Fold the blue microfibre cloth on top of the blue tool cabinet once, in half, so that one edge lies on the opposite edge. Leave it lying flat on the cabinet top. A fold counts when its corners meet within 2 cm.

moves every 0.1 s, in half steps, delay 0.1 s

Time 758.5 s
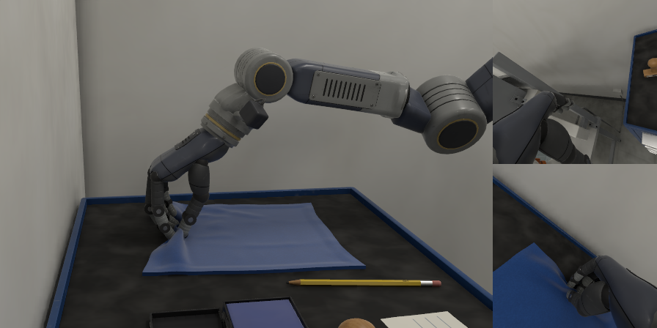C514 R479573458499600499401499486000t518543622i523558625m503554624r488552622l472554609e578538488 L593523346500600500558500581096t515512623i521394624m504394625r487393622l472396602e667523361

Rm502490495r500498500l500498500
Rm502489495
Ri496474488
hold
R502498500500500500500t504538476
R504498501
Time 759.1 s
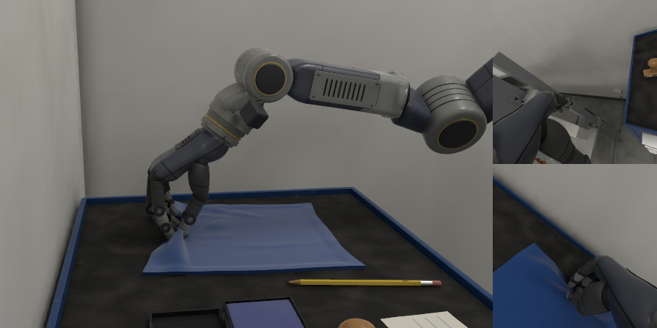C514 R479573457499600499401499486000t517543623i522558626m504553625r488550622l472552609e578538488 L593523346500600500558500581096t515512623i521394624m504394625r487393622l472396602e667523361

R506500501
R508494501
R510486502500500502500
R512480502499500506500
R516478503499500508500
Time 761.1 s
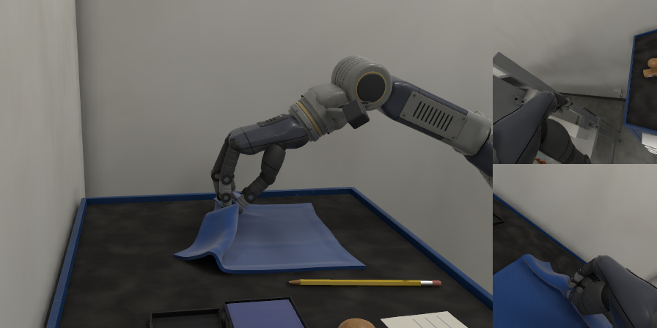C514 R499564460469595495406469487000t517544623i522559626m504554625r488550622l472552609e606558489 L593523346500600500559500581096t515512623i521394624m504394625r487393622l472396602e667523361

hold
hold
R507498495500500502500
R514500490499500504500e513506498
R518502487499500508500
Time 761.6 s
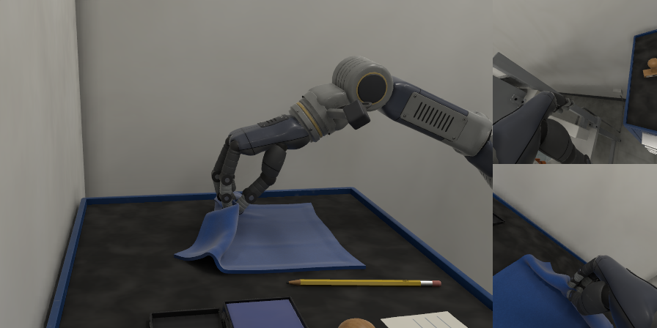C514 R500565459468595495406468487000t517544623i522559626m504554625r488550622l472552609e607559489 L593523346500600500559500581096t515512623i521394624m504394625r487393622l472396602e667523361

R518500487499500508500
R523502486499500508500
R525502486498500510500
R526502488498500512500
R528502493498500512500
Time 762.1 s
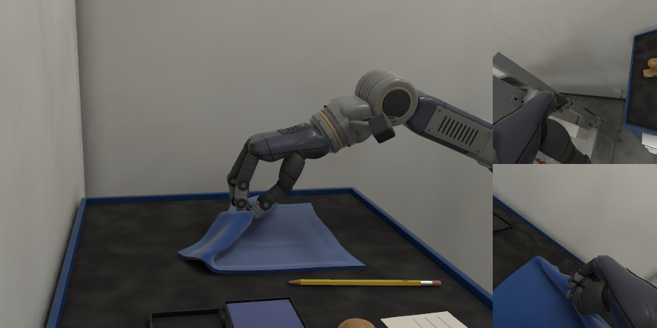C514 R505566455460591494410459488000t517544623i522559626m504554625r488550622l472552609e616563484 L593523346500600500559500581096t515512623i521394624m504394625r487393622l472396602e667523361

R529502495498500512500
R529502497498500512500e547514463
R529502499498500510500
R528502501500500510500
R526502504500500510500
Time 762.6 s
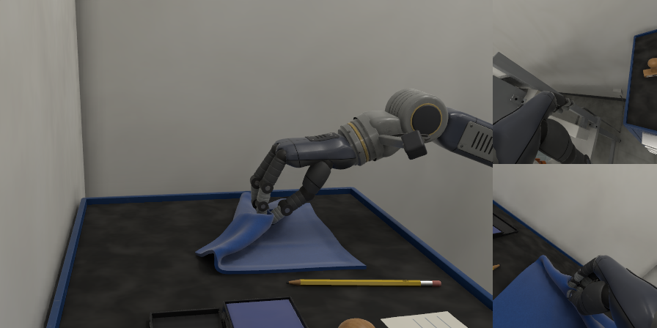C514 R512566454450587493414450488000t517544622i522559626m504554625r488550622l472552609e629567475 L593523346500600500558500581096t515512623i521394624m504394625r487393622l472396602e667523361

R526502504498500510500
R524500504498500510500
R520500503499500508500
R512498502
R506498501
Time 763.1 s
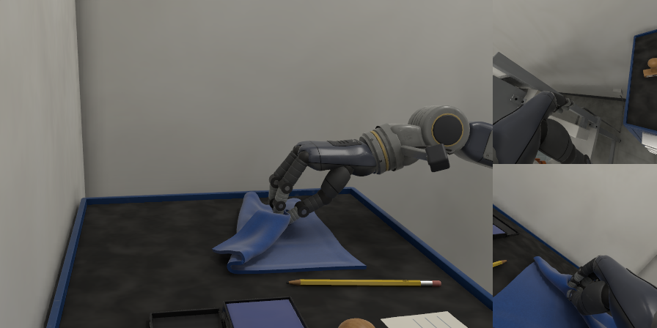C514 R516567455444583492418444489000t517544622i522559626m504554625r488550622l472552609e637567468 L593523346500600500559500581096t515512623i521394624m504394625r487393622l472396602e667523361

Rm501488493
hold
R504500501
R508500503500500502500
R511500508499500506500
R512500510499500508500
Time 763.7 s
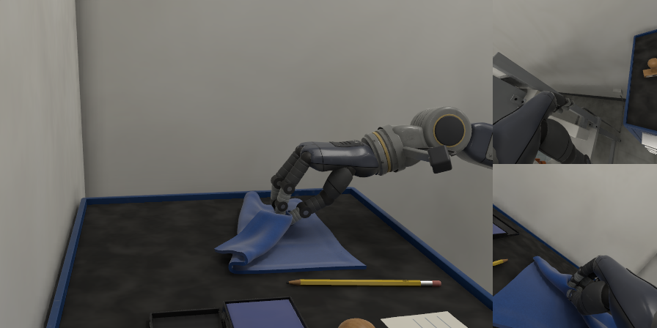C514 R517567455443582492419442489000t518544622i522559626m505554625r488550622l472552609e640567466 L593523346500600500559500581096t515512623i521394624m504394625r487393622l472396602e667523361

R512502510499500506500e518498489
R512502512499500506500
R514504513499500508500
R513504518499500508500
R511502516499500508500
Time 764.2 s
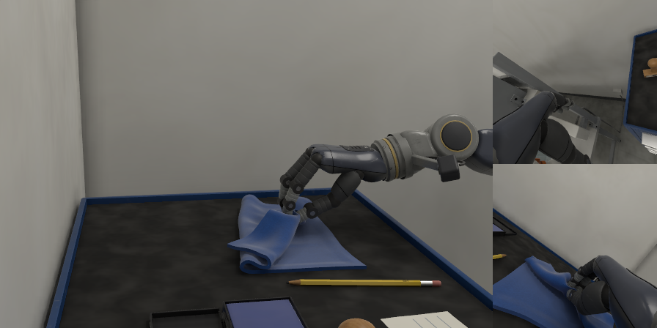C514 R519568458438578491423438490000t518544622i522560626m505554625r488550622l472552609e644566463 L593523346500600500559500581096t515512623i521394624m504394625r487393622l472396602e667523361

R509502516499500508500
R509502516499500506500
R508502514499500504500
R506502513499500504500
R505500509
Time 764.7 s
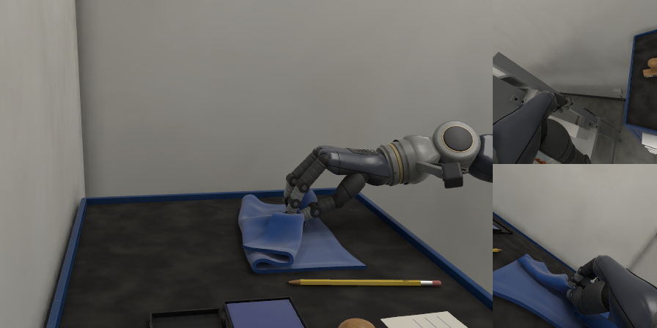C514 R521569462434574491426433490000t518545622i522560626m505554625r488550622l472552609e648565460 L593523346500600500559500581096t515512623i521394624m504394625r487393622l472396602e667523361

hold
hold
hold
R498494500t503531482i497476490m499491495r499503500l500502501
R492488499t499506496i498495497m499507499r499516502l497513503
R490484498t497474503i498518500m499524501r499527501l499526502
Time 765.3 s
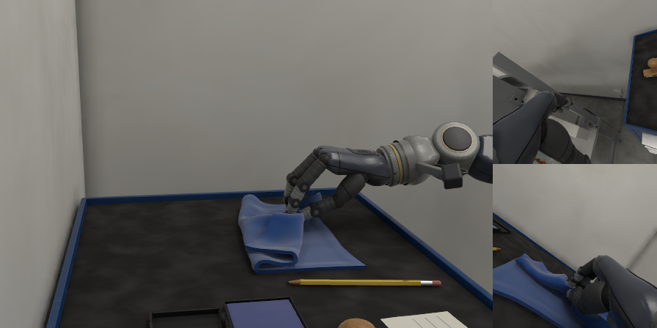C514 R520568462434574490426433490000t518544622i524560626m504555625r487552622l472554610e647566461 L593523346500600500559500581096t515512623i521394624m504394625r487393622l472396602e667523361

R490484498t497463502i499522499m500529500r500528500l500526500
R492484499t498462501i499526499m500524500r501517499l501518498
R494486499t499482499i499513499m500511499r501511499l502510498
R496488499t500496500i499504500m500503500l502507498
R498490500t500501500r500503499
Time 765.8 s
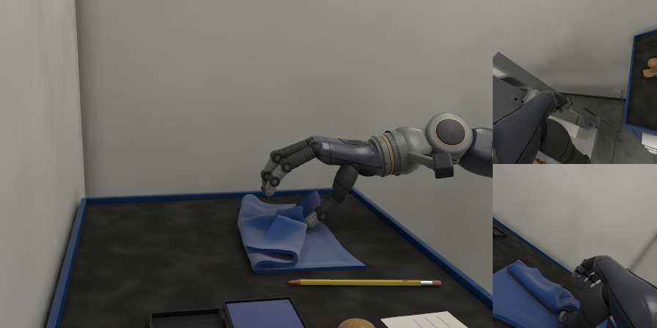C514 R517565462434574490426433490064t515507624i521586625m504586625r487583622l471584611e644566463 L593523346500600500559500581096t515512623i521394624m504394625r487393622l472396602e667523361

R500494500
hold
hold
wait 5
R510498504500500498500
R517496505501500496500
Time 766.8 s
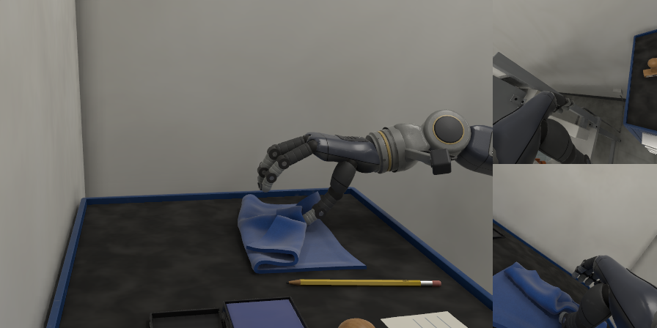C514 R516564462434574490426433490062t515508624i521585626m504586625r487586621l473588609e643566464 L593523346500600500559500581096t515512623i521394624m504394625r487393622l472396602e667523361

R522494504501500494500
R520490501501500492500
R518486501502502488500
R514480502502506486500
R511476506501510484500
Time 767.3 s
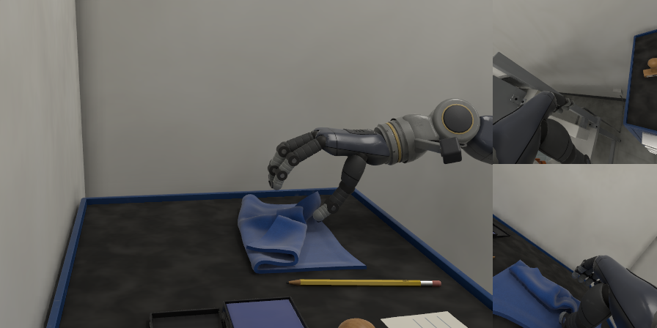C514 R521562462440580492421440490062t515508624i521585626m504586625r487586621l473588609e643566463 L593523346500600500559500581096t515512623i521394624m504394625r487393622l472396602e667523361

R511474508501514480500
R510476510501518480500
R508480512501520480500
R508486515499520480500
R507488519499522480500
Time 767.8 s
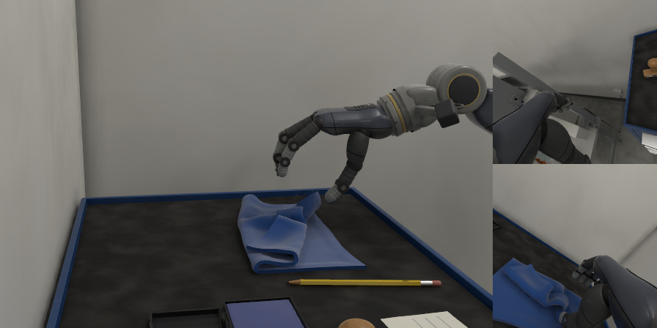C514 R524557465453588500412453501062t515508624i521585626m504586625r487586621l473588609e635567469 L593523346500600500559500581096t515512623i521394624m504394625r487393622l472396602e667523361

R506490521497524479500
R506492525497526479500
R507494528497526479500
R508494526495524481500
R508496524495522481500
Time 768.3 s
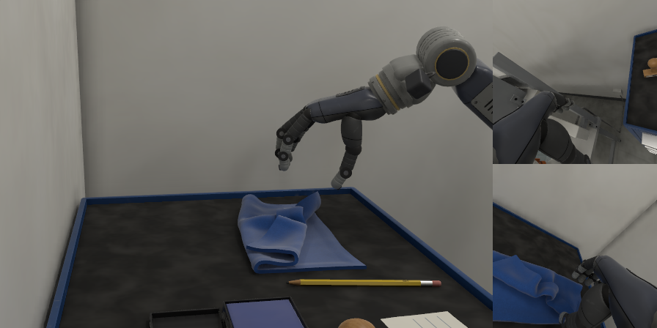C514 R525555471472596507407471523062t515508624i521585626m504586625r487586621l473588609e621565476 L593523346500600500559500581096t515512623i521394624m504394625r487393622l472396602e667523361

R508498524495522483500
R506504521494520485500
R507508519494518485500
R507510517494518487500
R505510517494516489500
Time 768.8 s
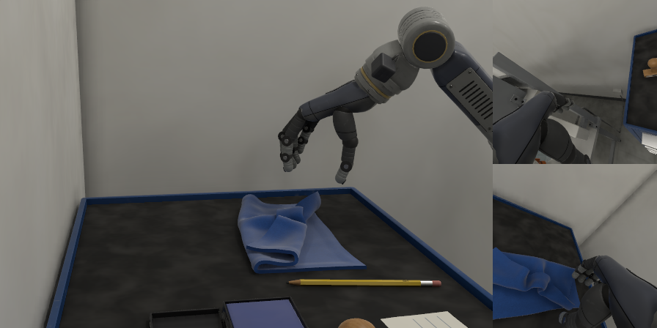C514 R527557477489599505410488543062t515508624i521585626m504586625r487586621l473588609e611563479 L593523346500600500559500581096t515512623i521394624m504394625r487393622l472396602e667523361

R506510515495514491500
R506510515495512491500
R506510513495510493500
R506508511497508495500e494496509
R505504507498506498500
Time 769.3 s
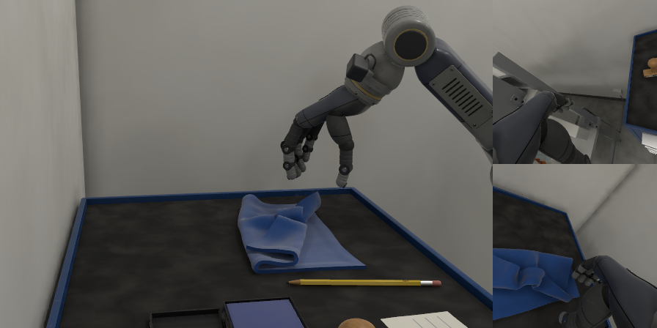C514 R529560481498600501416498554062t515508624i521585626m504586625r487586621l473588609e608561480 L593523346500600500559500581096t515512623i521394624m504394625r487393622l472396602e667523361

hold
R502498500500500500500
hold
Rt500505500i500497500m500496500r500496500l500496500
R502502500t500511500i500489500m500489500r500489500l500489500
R500508500t501512500i500495500m500497500r500495500l500495500
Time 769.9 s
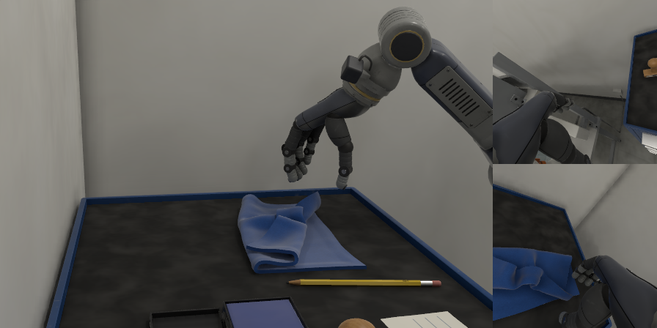C514 R529561482499600500417500556058t515510624i521583626m504583625r487584621l473585609e608561481 L593523346500600500559500581096t515512623i521394624m504394625r487393622l472396602e667523361

R500512498t500502500m500498500r500498500
R500516498t500499500i500498500m500499500r500497500l500497500
R502518498t501515497i500488498m500493499l500496500
R502518500t500502500i500497500m500497500r500497500l500498500
R502516500t500510499i500494499m500496499l500499500
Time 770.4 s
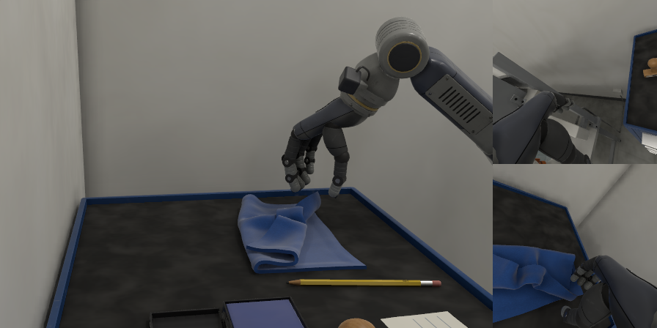C514 R528565481500600500417500556034t516524623i521571625m504576625r487576622l473577609e611562480 L593523346500600500559500581096t515512623i521394624m504394625r487393622l472396602e667523361

R502514500t499494501i500503500m500499500
R504512501i500502500
R504510503
hold
hold
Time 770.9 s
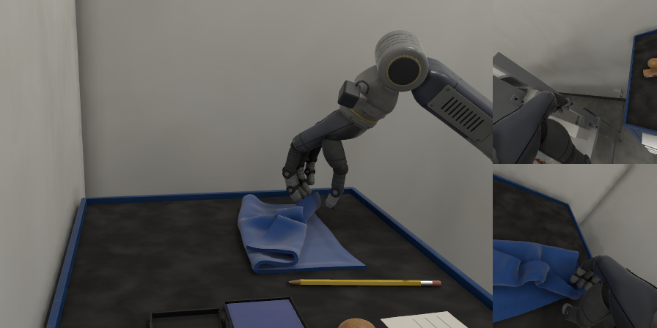C514 R528569482499600500417500556039t515520624i521574625m504574625r487575622l472577609e613563479 L593523346500600500559500581096t515512623i521394624m504394625r487393622l472396602e667523361

hold
Rt500505500i500496500m500496500r500495500l500496500
hold
Ri500496500m500496500r500495500l500495500
Rt500503500i500496500m500496500r500495500l500495500
Rt500503500i500496500m500496500r500495500l500495500
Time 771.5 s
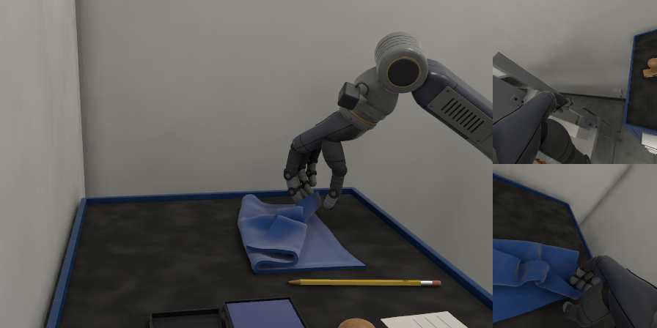C514 R528569482499600500417500556030t515524624i521570625m504570625r487570622l472572609e613563479 L593523346500600500559500581096t515512623i521394624m504394625r487393622l472396602e667523361

Rt500503500i500496500m500496500r500495500l500495500
Rt500503500i500496500m500496500r500495500l500495500
Rt500504500i500496500m500496500r500495500l500495500
Ri500496500m500496500r500495500l500494500
Rt500504500i500496500m500496500r500495500l500494500
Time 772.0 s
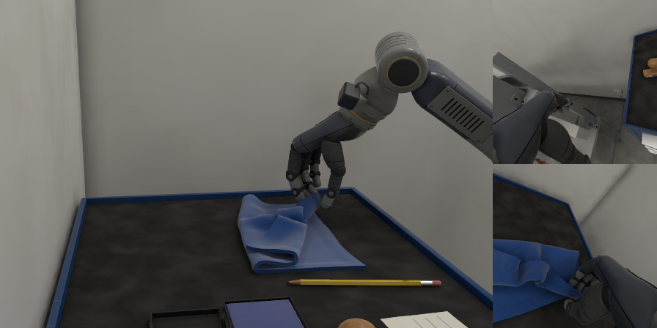C514 R528569482499600500417500556020t515528624i521564625m504564625r487563622l472564609e613563479 L593523346500600500559500581096t515512623i521394624m504394625r487393622l472396602e667523361

Rt500504500i500496500m500496500r500495500l500494500
Rt500504500i500496500m500495500r500495500l500494500
Rt500504500i500495500m500495500r500495500l501494500
Rt500504500i500495500m500495500r500495500
Rt500504500i500495500m500495500r500495500l500494500
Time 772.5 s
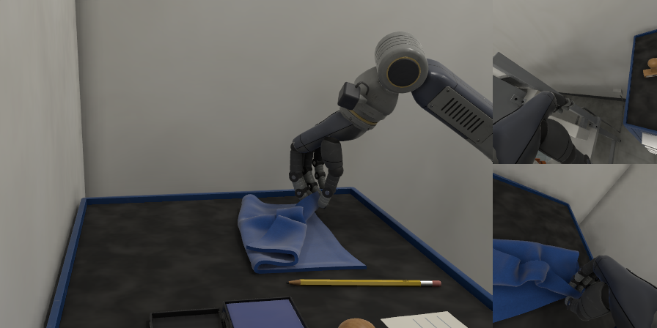C514 R528569482499600500417500556008t515534624i521558625m504557625r487555622l472555610e613563479 L593523346500600500559500581096t515512623i521394624m504394625r487393622l472396602e667523361

Rt500504500i500495500m500495500r500494500
Rt500505500i500495500m500495500
Rt500506500i500494499m500495500
Rt500507499i500493498m500495499
Rt501513496i499492497m500496498
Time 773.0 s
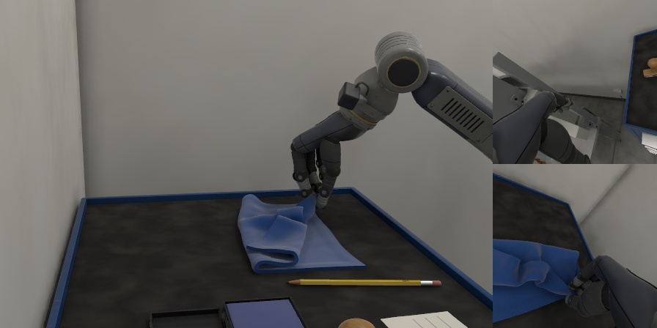C514 R528569482499600500417500556001t515536626i522553626m504551626r487547622l472549610e613563479 L593523346500600500559500581096t515512623i521394624m504394625r487393622l472396602e667523361

Rt503531487i497482493m501491495
R502496500t506544475i496474487m501487492
R500490500503496505500t507547471i495472486m501485492
R498482500505494507500m500485491
R498478502505494509500
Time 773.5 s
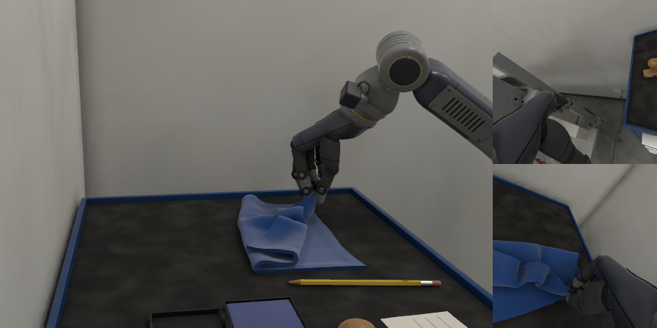C514 R528567482497600502416496554000t515539625i522550626m505551626r487547622l472549610e613563479 L593523346500600500559500581096t515512623i521394624m504394625r487393622l472396602e667523361

R495474503506492511500
R493474505506490511500t507546472i496473486m501484492
R491474505506488513500
R489472504508488514500i496473485
R489474506508488515500
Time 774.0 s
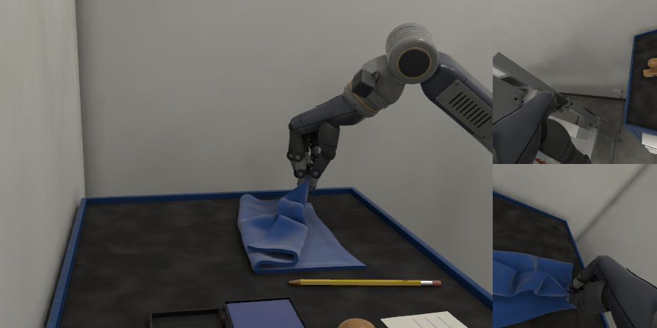C514 R525561483487599506413485547000t514539625i522550626m503550626r487547622l472549610e614563479 L593523346500600500559500581096t515512623i521394624m504394625r487393622l472396602e667523361

R486474508508486515500
R486478510506484515500t508546472
R488482512506482515500
R490486512506480515500
R490486512504480515500
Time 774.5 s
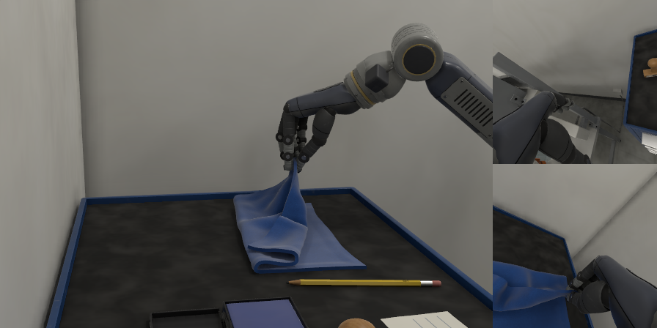C514 R520556485472596510410471532000t514541625i522551626m503551627r487547622l472549610e617564479 L593523346500600500559500581096t515512623i521394624m504394625r487393622l472396602e667523361

R490486512504480515500
R492490513504480515500
R492494511502482513500
R494494509501484508500
R497496508501490506500
